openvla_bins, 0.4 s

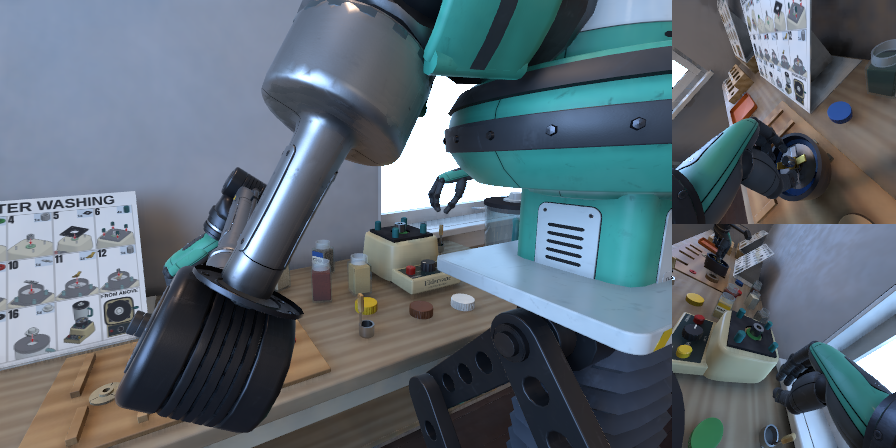R 311 -46 958, -23 94 25, -97 -24 0, 10, tips 15 35 124, 21 59 125, 4 60 125, -12 60 122, -27 62 109. L -240 141 569, 4 97 24, 98 -8 19, 17, tips 15 -24 124, 15 -69 125, 6 -43 72, -10 -40 64, -21 -39 57. Base. Camera 343, -3 -97 -24

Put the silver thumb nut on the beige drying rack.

128 128 128 128 128 128 26 128 128 128 128 128 128 128 128 128 128 128 128 128 128 128 128 126 128 131 173 140 45 128 128 128 128 128 128 128 129 129 128 128 128 128 128 128 128 128 128
